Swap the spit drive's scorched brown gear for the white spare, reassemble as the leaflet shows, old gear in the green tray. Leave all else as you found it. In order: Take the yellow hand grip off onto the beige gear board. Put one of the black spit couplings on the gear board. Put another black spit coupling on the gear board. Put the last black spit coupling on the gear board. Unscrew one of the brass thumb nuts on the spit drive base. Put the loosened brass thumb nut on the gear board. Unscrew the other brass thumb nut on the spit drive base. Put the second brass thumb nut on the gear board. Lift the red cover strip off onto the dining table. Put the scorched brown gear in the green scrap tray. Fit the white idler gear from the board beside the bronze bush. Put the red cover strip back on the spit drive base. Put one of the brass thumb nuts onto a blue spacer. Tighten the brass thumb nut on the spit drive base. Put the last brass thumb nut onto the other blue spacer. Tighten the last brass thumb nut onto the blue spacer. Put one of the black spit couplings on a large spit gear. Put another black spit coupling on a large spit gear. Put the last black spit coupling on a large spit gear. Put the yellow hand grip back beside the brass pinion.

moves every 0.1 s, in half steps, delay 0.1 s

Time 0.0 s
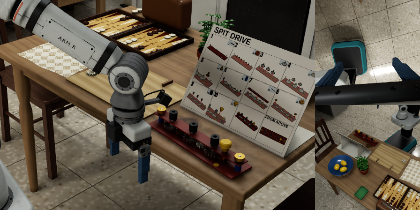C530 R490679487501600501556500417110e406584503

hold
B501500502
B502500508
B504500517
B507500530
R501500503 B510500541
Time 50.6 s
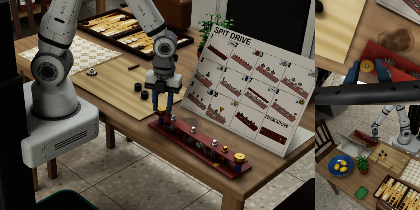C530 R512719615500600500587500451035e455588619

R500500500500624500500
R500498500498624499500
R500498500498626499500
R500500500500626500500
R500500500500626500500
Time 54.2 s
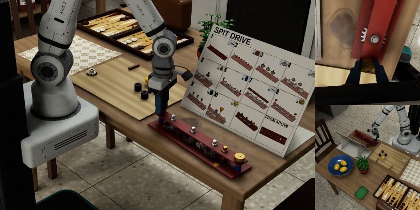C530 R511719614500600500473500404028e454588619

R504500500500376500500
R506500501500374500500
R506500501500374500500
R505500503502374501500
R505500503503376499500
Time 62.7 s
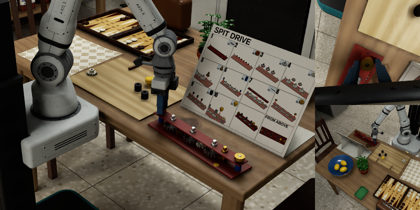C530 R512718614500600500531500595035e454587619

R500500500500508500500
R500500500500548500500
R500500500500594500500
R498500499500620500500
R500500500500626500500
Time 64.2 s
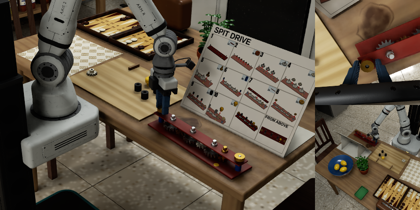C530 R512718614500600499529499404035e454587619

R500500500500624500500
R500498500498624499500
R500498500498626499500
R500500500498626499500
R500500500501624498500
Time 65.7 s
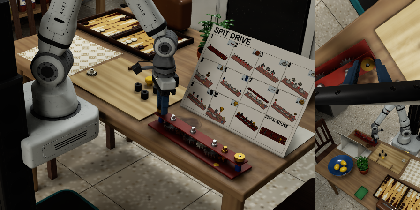C530 R512718614500600500477500597031e454588619

hold
R500500500498500499500
R500500500498492499500
R500500500500452500500
R500500500500406500500
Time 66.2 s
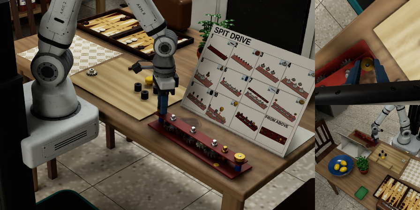C530 R512718614500600500474500597028e454587619

R500500500500380500500
R501500498502374501500
R501500498502374501500
R501500498502376501500
R501500498500376500500
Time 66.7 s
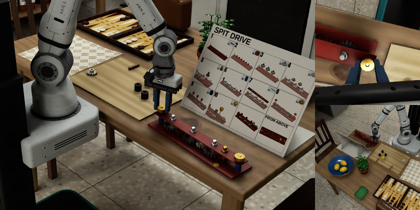C530 R511718615500600500407500536028e454587619

R502500496500376500500
R504500497500374500500
R504500497500374500500
R504500497500374500500
R505500498500376500500
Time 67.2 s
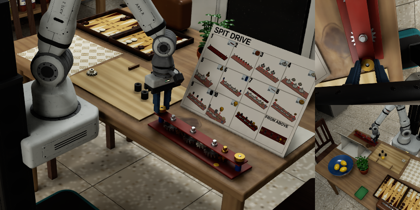C530 R511718615500600500434500425028e454587619

R505500498500376500500
R504500500500376500500
R504500500500374500500
R504500500500374500500
R504500500500374500500
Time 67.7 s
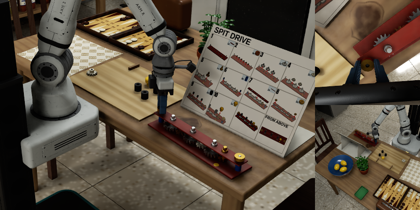C530 R511718614500600500527500404028e454587619

R504500500500376500500
R504500502502376501500
R504500502502374501500
R504500502502374501500
R502498501502374501500
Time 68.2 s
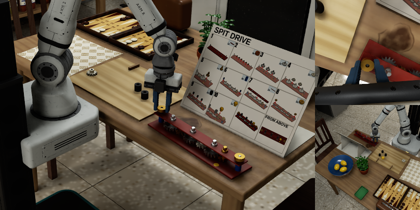C530 R511718614500600499600500492028e454587620

R502498501502376501500
R502498501502376501500
R502498501502376501500
R502498501502382501500
R502498501500424500500
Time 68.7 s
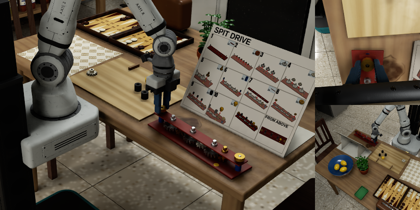C530 R511718614500600500561500579028e454587619

R502500501500470500500
hold
R502500501500500500500
R502500501500500500515
R502500501500500500507
hold
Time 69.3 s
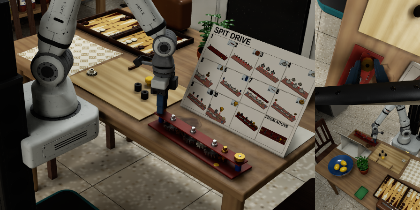C530 R511718614500600500531500595028e454587619

hold
R500500500500508500500
R500498500500546500500
R500500500500588500500
R500500500500610500500
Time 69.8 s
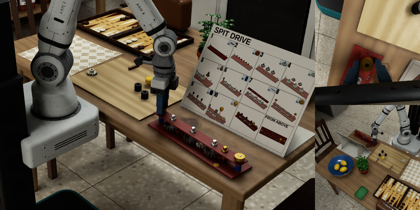C530 R512718614500600500542500591035e454587619

R500500500500614500500
R500500500500614500500
R500500500498616499500
R500500500498616499500
R500500500500614500500
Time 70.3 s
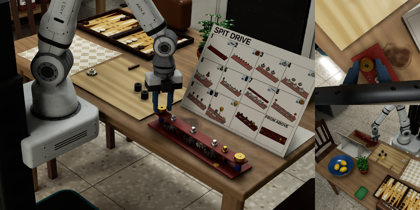C530 R512718614500600500600500504035e454587620

R498500499500614500500
R500500500500614500500
R500500500500616500500
R500500500500616500500
R500500500500614500500
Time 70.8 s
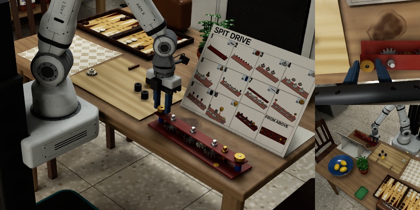C530 R512718614500600500564500423035e454587619

R500500500498614499500
R500500500498614499500
R500500500500614500500
R500500500500616500500
R500500500500608500484
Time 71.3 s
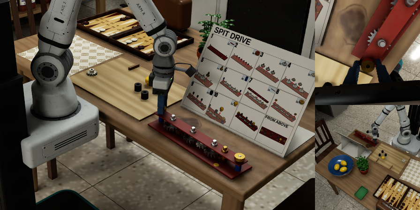C530 R512718614500600500459500409035e454587619

R500500500500570500500
hold
hold
R502498501501492498500
R502498501500454500500
